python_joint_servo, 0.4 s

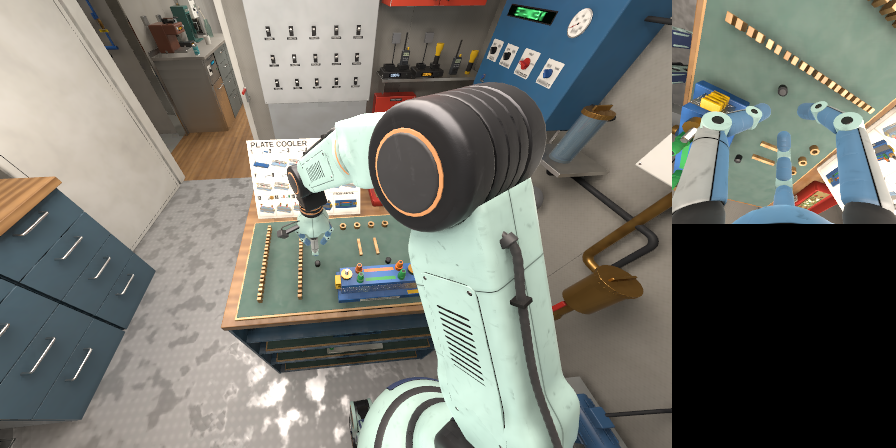R joints -27 29 99 -2 49 28, 455 233 123, 0 0 -100, 100 1 0, 36, tips 0 -26 147, 23 13 147, -22 13 147. Torso joints 321. Base. Head -5 49. Camera 46 204 680, 66 -5 -75, -8 -100 0
arm.servo_j([-0.474, 0.503, 1.726, -0.038, 0.854, 0.489])
arm.gripper.move(0.036)
arm.move_thumb(0.000, -0.026, 0.147)
arm.move_index(0.023, 0.013, 0.147)
arm.move_middle(-0.022, 0.013, 0.147)
torso.move(0.321)
base.move(0.000, 0.000, 0.000)
head.move(-0.080, 0.849)

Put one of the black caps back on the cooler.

arm.servo_j([-0.471, 0.586, 1.760, -0.041, 0.731, 0.487])
arm.move_index(0.022, 0.013, 0.147)
